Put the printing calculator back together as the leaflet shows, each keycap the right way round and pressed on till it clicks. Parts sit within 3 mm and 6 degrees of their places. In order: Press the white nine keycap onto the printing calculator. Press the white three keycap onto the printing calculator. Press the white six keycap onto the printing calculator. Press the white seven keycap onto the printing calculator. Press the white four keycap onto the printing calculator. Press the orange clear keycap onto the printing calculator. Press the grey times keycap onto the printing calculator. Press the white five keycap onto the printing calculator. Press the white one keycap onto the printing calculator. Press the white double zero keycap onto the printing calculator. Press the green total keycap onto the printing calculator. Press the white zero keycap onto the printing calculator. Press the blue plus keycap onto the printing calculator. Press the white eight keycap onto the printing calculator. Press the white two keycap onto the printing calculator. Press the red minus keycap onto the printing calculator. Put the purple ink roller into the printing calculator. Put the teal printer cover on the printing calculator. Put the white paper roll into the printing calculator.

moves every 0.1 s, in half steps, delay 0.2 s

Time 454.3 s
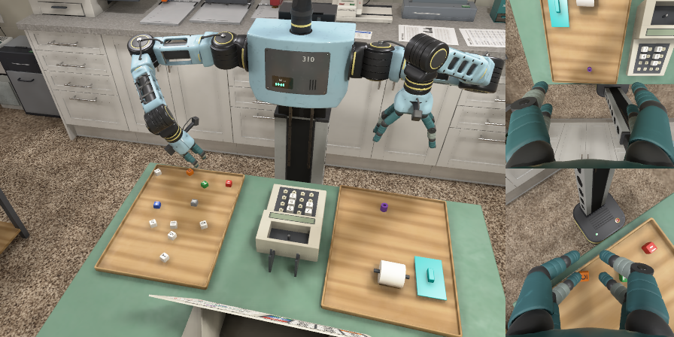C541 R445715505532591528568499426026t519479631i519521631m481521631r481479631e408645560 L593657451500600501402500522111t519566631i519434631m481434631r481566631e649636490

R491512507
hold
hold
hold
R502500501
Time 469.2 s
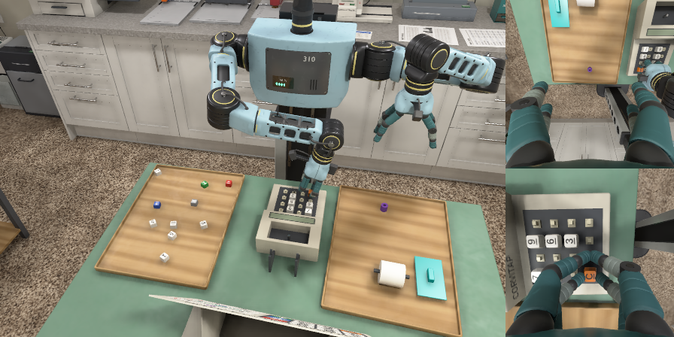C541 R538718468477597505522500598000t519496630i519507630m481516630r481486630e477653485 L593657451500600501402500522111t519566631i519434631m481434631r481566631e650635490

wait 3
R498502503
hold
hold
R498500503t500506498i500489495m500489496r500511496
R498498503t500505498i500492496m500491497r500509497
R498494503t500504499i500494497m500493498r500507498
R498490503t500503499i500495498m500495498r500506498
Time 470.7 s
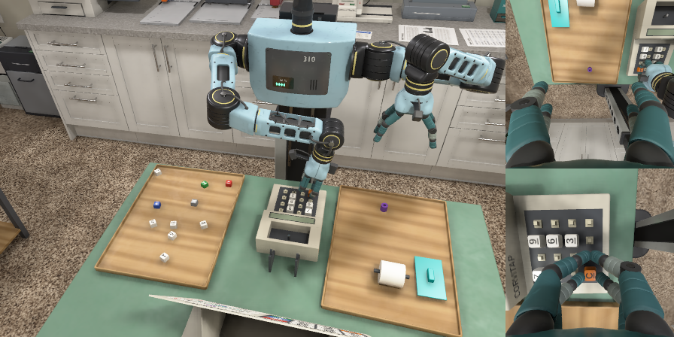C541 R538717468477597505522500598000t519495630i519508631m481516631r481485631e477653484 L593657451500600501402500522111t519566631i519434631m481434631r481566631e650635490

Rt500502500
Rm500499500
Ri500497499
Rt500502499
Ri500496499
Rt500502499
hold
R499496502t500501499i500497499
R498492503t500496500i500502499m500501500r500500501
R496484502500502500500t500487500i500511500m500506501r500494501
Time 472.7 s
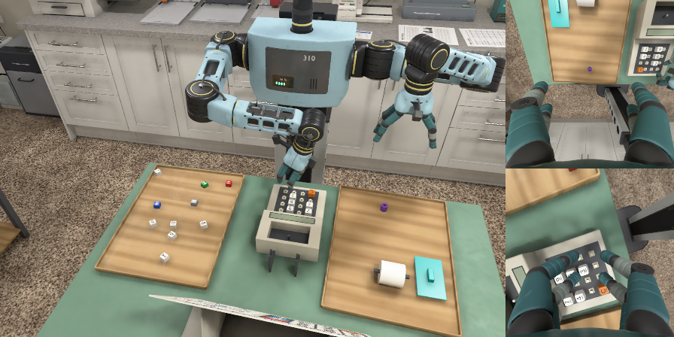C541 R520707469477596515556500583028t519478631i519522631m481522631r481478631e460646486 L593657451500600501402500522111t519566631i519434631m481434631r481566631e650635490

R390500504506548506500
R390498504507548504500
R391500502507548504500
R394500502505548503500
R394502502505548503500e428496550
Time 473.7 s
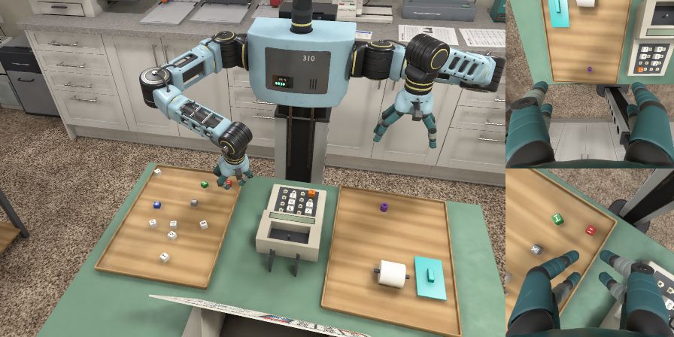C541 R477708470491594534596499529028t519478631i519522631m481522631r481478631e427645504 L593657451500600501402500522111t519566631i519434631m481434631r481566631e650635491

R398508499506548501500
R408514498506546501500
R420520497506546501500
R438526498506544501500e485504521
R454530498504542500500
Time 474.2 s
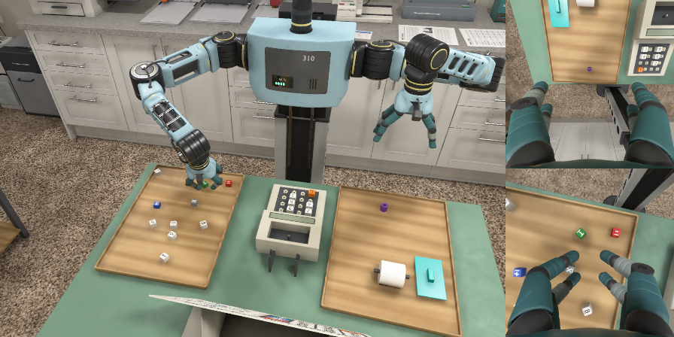C541 R457710469503592539600499495028t519478631i519522631m481522631r481478631e419647514 L593657451500600501402500522111t519566631i519434631m481434631r481566631e650635491

R469526500504534500500
R480520502502522501500
R489514503500512500500
R493508503
hold
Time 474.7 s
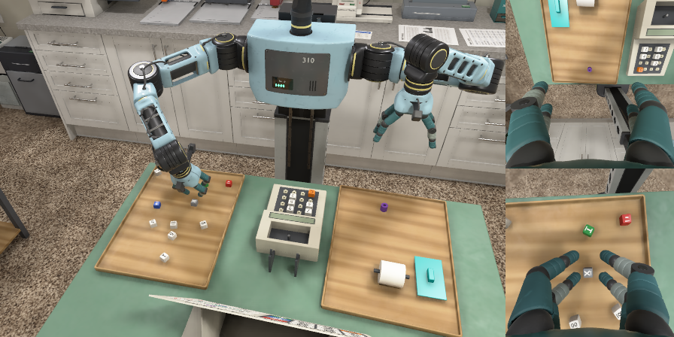C541 R451715469511591540597500474028t519478631i519522631m481522631r481478631e417648517 L593657451500600501402500522111t519566631i519434631m481434631r481566631e649636490

hold
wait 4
R503500502
hold
hold
hold
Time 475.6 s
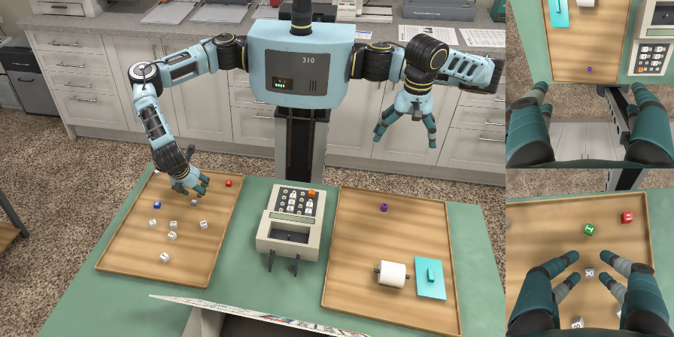C541 R450716469512591540596499473028t519478631i519522631m481522631r481478631e417648517 L593657451500600501402500522111t519566631i519434631m481434631r481566631e649636490

hold
R499504502
R499508502
R499510502
R498510503
hold
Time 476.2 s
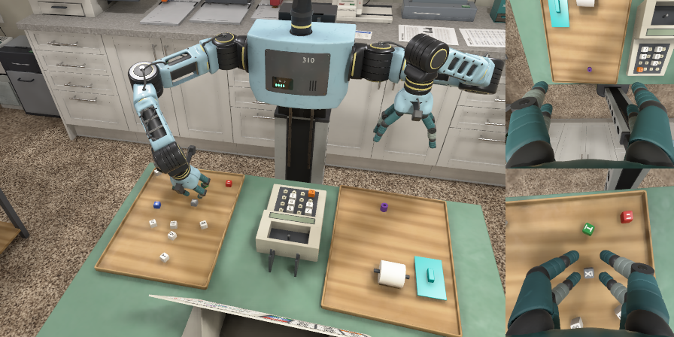C541 R451717469512591540596499473028t519478631i519522631m481522631r481478631e417649517 L593657451500600501402500522111t519566631i519434631m481434631r481566631e649636490

R500504504
R501502503
hold
hold
hold
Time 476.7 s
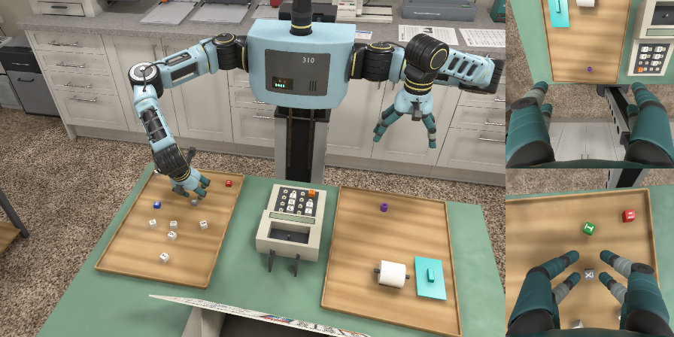C541 R450718469512591540596499473028t519478631i519522631m481522631r481478631e417649517 L593657451500600501402500522111t519566631i519434631m481434631r481566631e649636490

hold
R499502502500496500500
R498508503500492500500
R498514503500490500500
R496520502500488500500
R496522502
R499524502499494502500
R501520503499496502500
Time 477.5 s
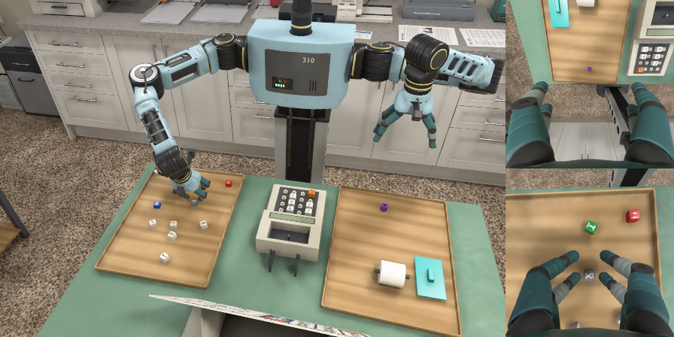C541 R450720469510591541598499479028t519478631i519522631m481522631r481478631e418650516 L593657451500600501402500522111t519566631i519434631m481434631r481566631e649636490

R501514503
R499508502
hold
hold
Rt500505500i500495500m500495500r500506500
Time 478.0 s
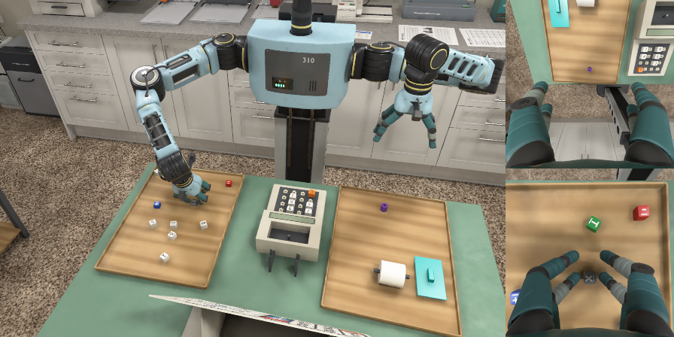C541 R450724469508591541598500481028t519478631i519522631m481522631r481478631e419651515 L593657451500600501402500522111t519566631i519434631m481434631r481566631e649636490

hold
Rt500505500i500495500m500495500
Rt500505500i500495500m500495500r500506500
Rt500505500i500495500m500495500r500506500
Rt500505500i500495500m500499500r500501500
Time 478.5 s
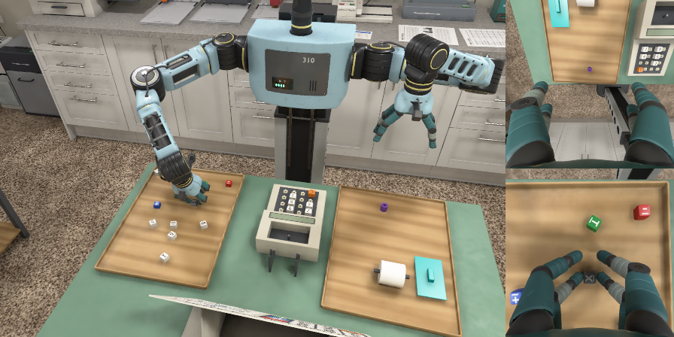C541 R450724469508591541598500481016t519484631i519516631m481517631r481483632e419651515 L593657451500600501402500522111t519566631i519434631m481434631r481566631e649636490

Rt500505500i500495500
Rt500505500i500495500
Rt500505500i500495500
Rt500505500i500495500
Rt500504500i500495500
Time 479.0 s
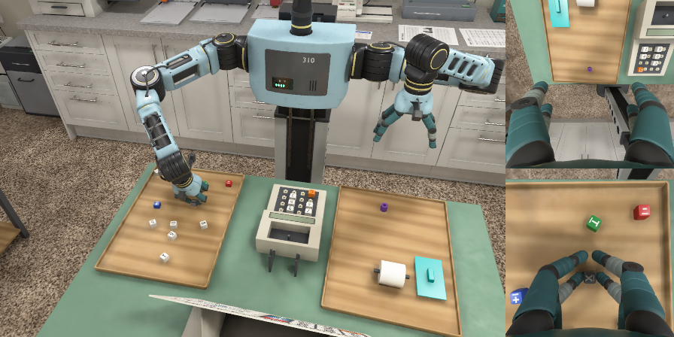C541 R450724469508591541598500481001t519492631i519509631m481517631r481483632e419651515 L593657451500600501402500522111t519566631i519434631m481434631r481566631e649636490

Rt500502499i500496498m500494498r500507498
Rt500505497i500491495m500488496r500513496
Rt500508495i500485492m500482493r500518493
Rt500509495i500486492r500518492
Rt500508496m500483493
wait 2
Rr500517493
R501498503
R501494503
R501486503
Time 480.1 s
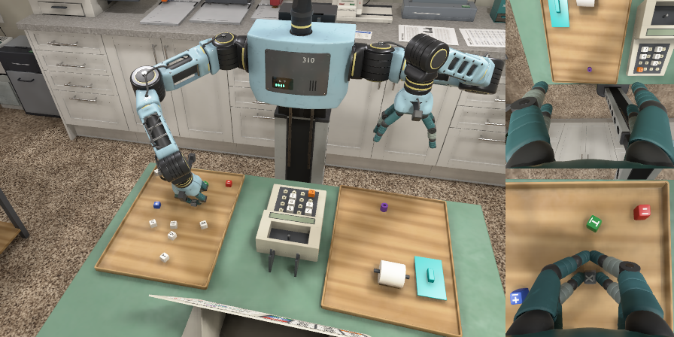C541 R450724469508591541598500481000t519495630i519506630m481516631r481485631e419651515 L593657451500600501402500522111t519566631i519434631m481434631r481566631e649636490

R501476503500498500500
R499464502500490500500
R498450503500480500500
R503440502500468500500
R512430503500460500500
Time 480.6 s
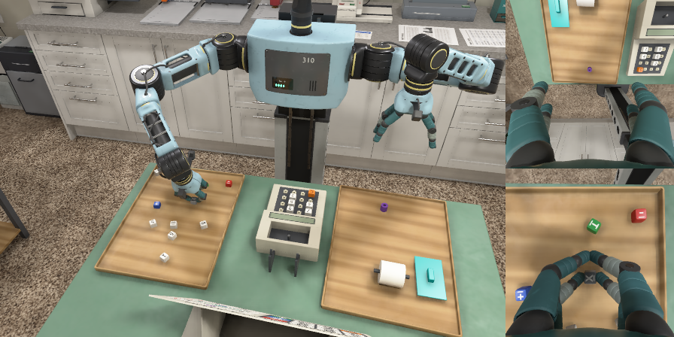C541 R450720469507591541599500484000t519495630i519506630m481516631r481485631e418649516 L593657451500600501402500522111t519566631i519434631m481434631r481566631e649636490

R532436498500454500500e515472474
R554452495502452501500e527478458
R574472493503450499500e538486448
R584486492503450499500
R587494491501450498500
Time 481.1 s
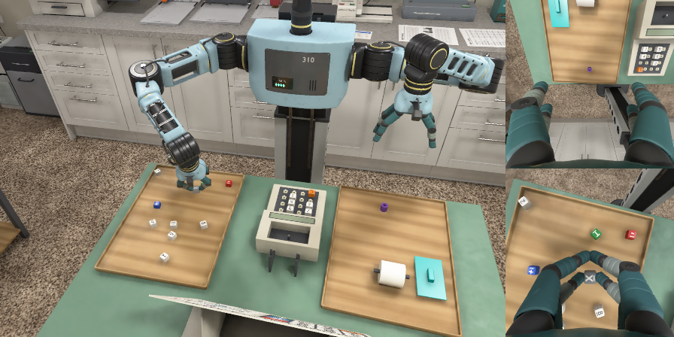C541 R455708469494591541599500513000t519495630i519506630m481516631r481485631e421645511 L593657452500600501402500522111t519566631i519434631m481434631r481566631e650636490

R590494491500452500500
R590494491500452500500
R592494490498452499500e565484441
R592496490498452499500e572474445
R591494492498452499500e575476449 Le500496500
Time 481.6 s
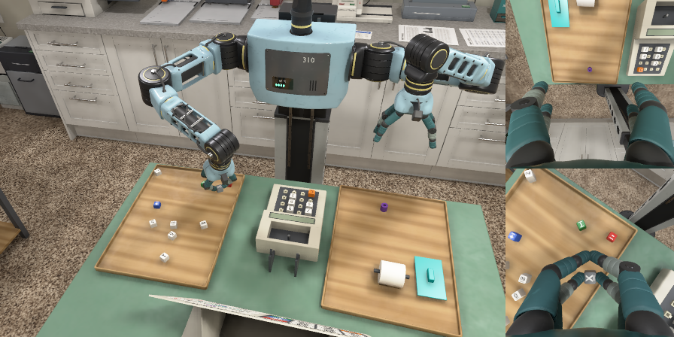C541 R473706466480591537588500547000t519495630i519506630m481516631r481485631e433644499 L593657451500600501402500522111t519566631i519434631m481434631r481566631e649636490

R590494493500452500500e576484455
R590496493501450498500e579490458 Le501494503
R590496491501450498500e586480461
R590496486499450497500e588478466
R589496488498452499500
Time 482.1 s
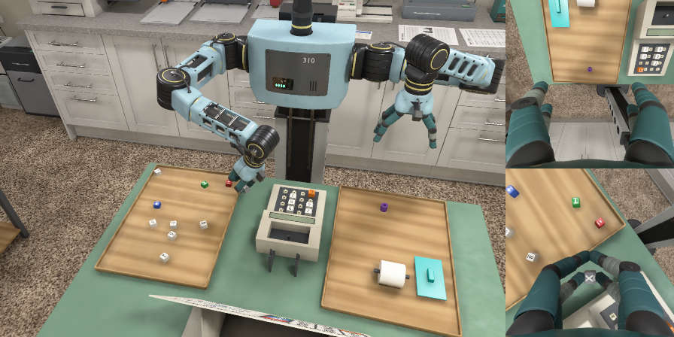C541 R492705464469591529567500574000t519495630i519506630m481516631r481485631e449640489 L593657451500600501402500522111t519566631i519434631m481434631r481566631e650636490

R588496490498452499500
R580502492498452499500
R565516492498452499500
R548526494498456499500
R530532497498466499500
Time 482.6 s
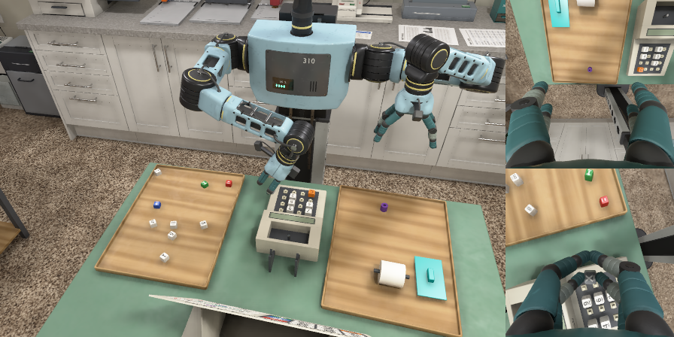C541 R510705461461591516538500593000t519495630i519506630m481516631r481485631e465639485 L594657451500600501402500522111t519566631i519434631m481434631r481566631e649635490

R517530499498478499500
R507524500
R502516501
hold
hold
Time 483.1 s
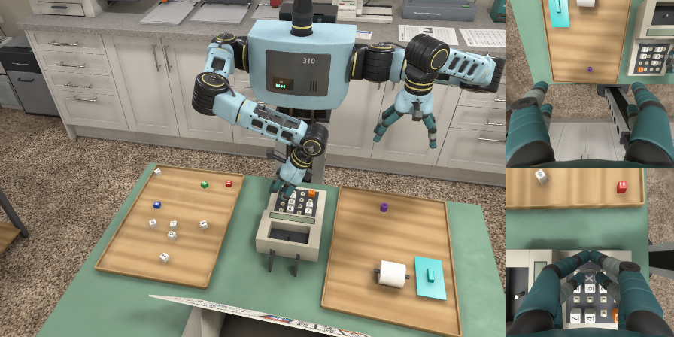C541 R515711459459591508520500598000t519495630i519506630m481516631r481486631e470642484 L593657451500600501402500522111t519566631i519434631m481434631r481566631e649635490

hold
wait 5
R496506502
R496510502
R498514503
R498512503
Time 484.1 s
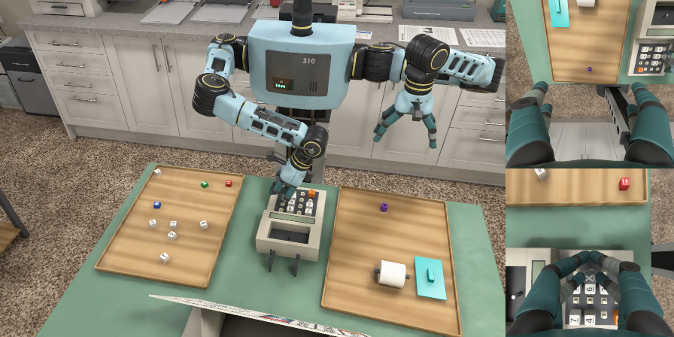C541 R515712459459591508519500598000t519495630i519506630m481516631r481486631e470642484 L593657451500600501402500522111t519566631i519434631m481434631r481566631e650635490

R498508503
R498506503
hold
hold
hold
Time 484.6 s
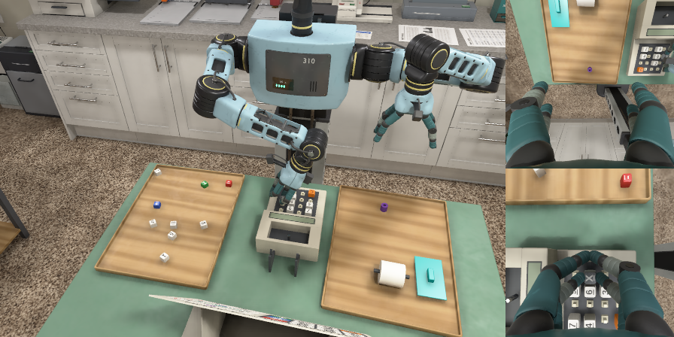C541 R515714459459591508519500598000t519495630i519506630m481516631r481486631e470643484 L593657451500600501402500522111t519566631i519434631m481434631r481566631e650635490

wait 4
R496500502
hold
R498502503
hold
hold
R499500502
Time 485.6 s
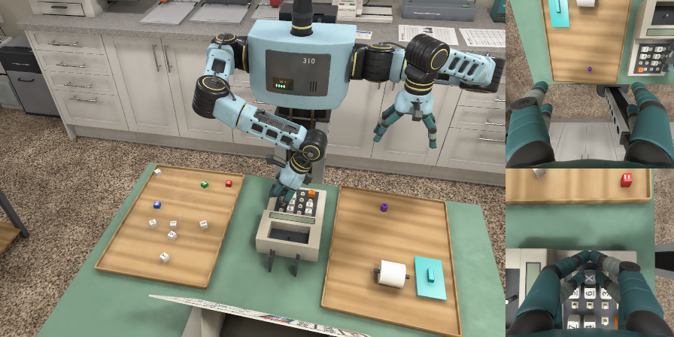C541 R515715460459591508519500598000t519495630i519506630m481516631r481486631e470643484 L593657451500600501402500522111t519566631i519434631m481434631r481566631e649635490

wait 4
R497500501
R497502501
Re505496499
R498504503
R498504503
R498506503
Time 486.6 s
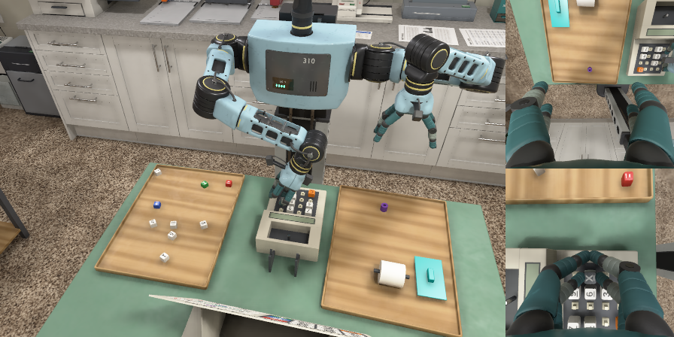C541 R515715459459591508519500598000t519495630i519506630m481516631r481486631e470643484 L593657451500600501402500522111t519566631i519434631m481434631r481566631e650635490

hold
hold
R499502502
hold
hold
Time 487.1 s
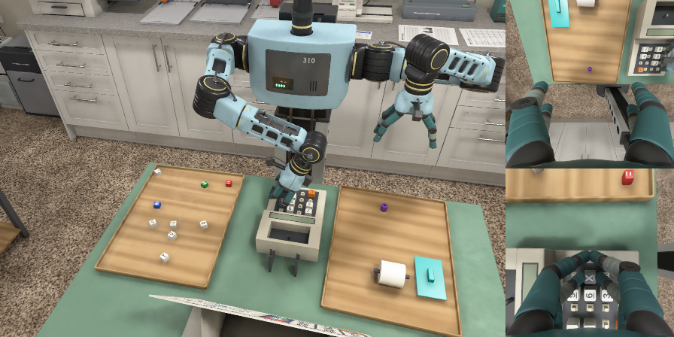C541 R515716459459591508519500598000t519495630i519506630m481516631r481486631e470643484 L593657451500600501402500522111t519566631i519434631m481434631r481566631e650635490

hold
R498500503
R498504503
R498506503
R501508503
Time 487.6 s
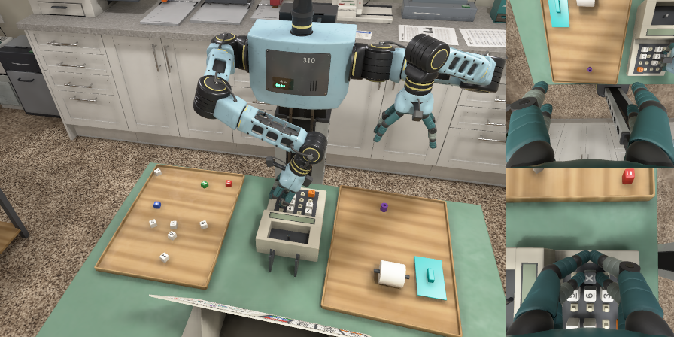C541 R515717459459591508519500598000t519495630i519506630m481516631r481486631e470644484 L593657451500600501402500522111t519566631i519434631m481434631r481566631e650635490

R501508503
hold
hold
R499504502
hold
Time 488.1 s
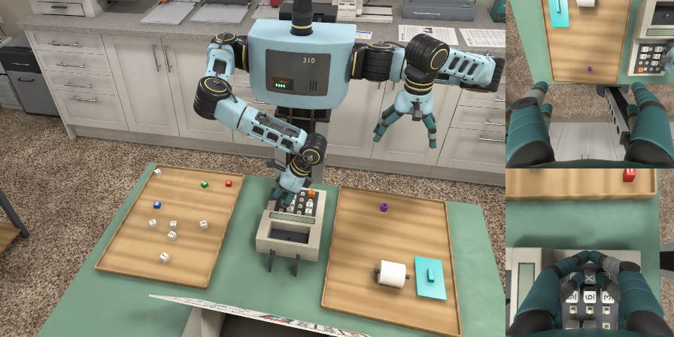C541 R515718459459591508519500598000t519495630i519506630m481516631r481486631e471644484 L593657452500600501402500522111t519566631i519434631m481434631r481566631e650635490

hold
R499502502t500505497i500490495m500487495r500513495
R499498502t500504498i500493497m500489496r500510496
R499496502t500503499i500495498m500491497r500508497
R499492502t500502499i500496498m500492497r500507497
R499488502i500497499m500493498r500506498
R498486503t500501500i500497499m500494498
R498486503i500498499r500505498
Rm500495499
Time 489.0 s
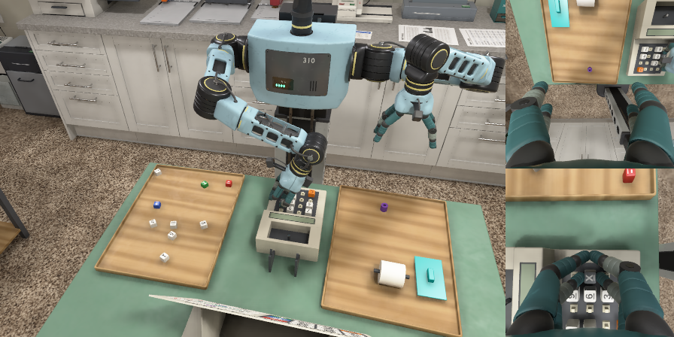C541 R515717459459591508519500598000t519494630i519506630m481516631r481485631e470644484 L593657451500600501402500522111t519566631i519434631m481434631r481566631e650635490

R499492502i500498499
Ri500498499m500496499r500503499
Rt500501499
Rt500502499r500502500
hold
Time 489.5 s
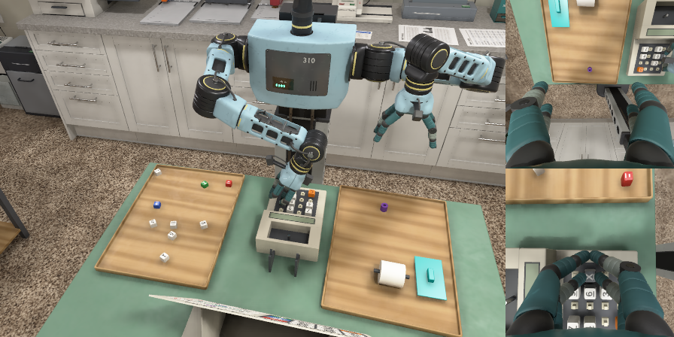C541 R515715459459591508519500598000t519493630i519507630m481513631r481488630e470643484 L593657451500600501402500522111t519566631i519434631m481434631r481566631e650635490

hold
R498498503t500501500i500498499
R498494503t500496500i500503500m500501500r500498500
R496488502t500489501i500510501m500505501r500493501
R496480502500502500500t500491501i500508501m500503501r500495501
R496472502500508500500t500489500i500512500m500508500r500491500
R493466503500516500500t500493500r500493500
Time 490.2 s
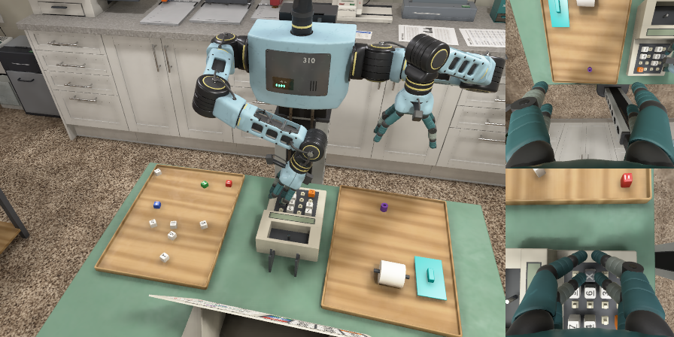C541 R515714459459591508520500598013t519485631i519514631m481516631r481485631e469642484 L593657451500600501402500522111t519566631i519434631m481434631r481566631e650635490

R485462502502528501500i500506500
R473462502500538500500
R458470500502544501500e466488506
R445478498500548500500e458488508
R433486495502550501500
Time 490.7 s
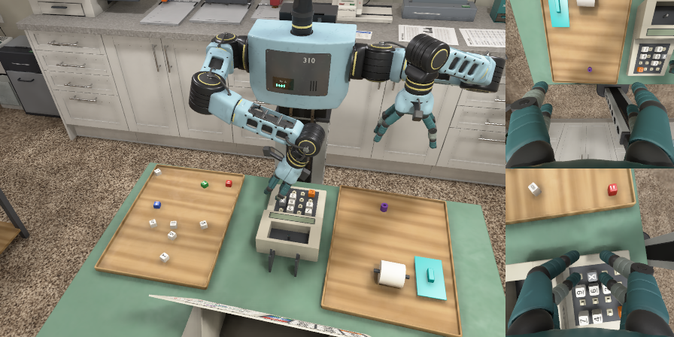C541 R511707459461591516538500592027t519478631i519522631m481522631r481478631e466640484 L594657451500600501402500522111t519566631i519434631m481434631r481566631e650635490

R424494494502550501500
R420498494502550501500
R417500495500550500500
R417502495499550502500
R419502496499550502500
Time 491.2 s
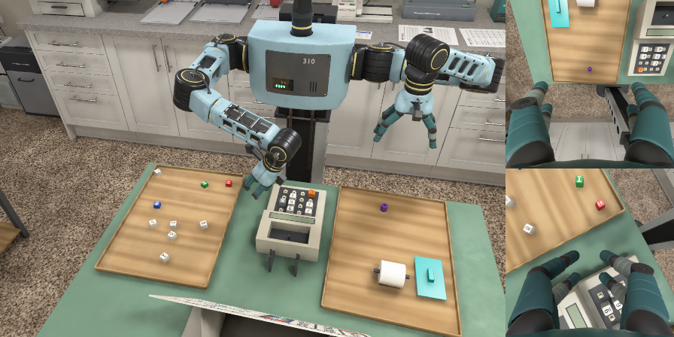C541 R497705458469591529568499573027t519478631i519522631m481522631r481478631e454639487 L593657451500600501402500522111t519566631i519434631m481434631r481566631e649636490

R419502496501550503500
R420500494502550501500e451502524
R421500492502550501500e455498524
R422500490500550500500
R421500492500550500500
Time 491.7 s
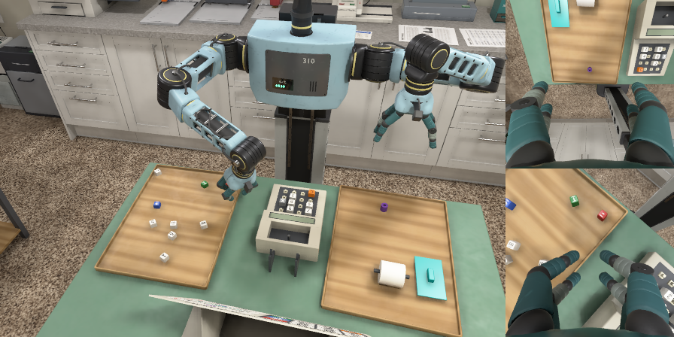C541 R481706456481590539589500545027t519478631i519522631m481522631r481478631e442640493 L593657451500600501402500522111t519566631i519434631m481434631r481566631e650635491

R421500492500550500500
R421498492502550501500
R419498491502550501500
R419498491500550500500
R417500490500550500500
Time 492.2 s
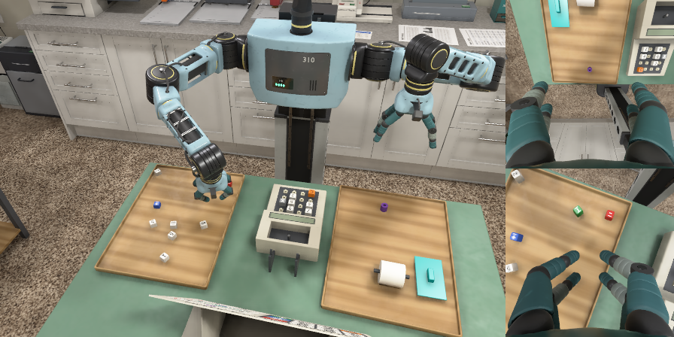C541 R465706454496590544599499510027t519478631i519522631m481522631r481478631e434641498 L593657451500600501402500522111t519566631i519434631m481434631r481566631e650635491

R417504490500550500500
R418506493502550501500e480504518
R419504491499548502500
R420502489499548502500
R423500489499550502500
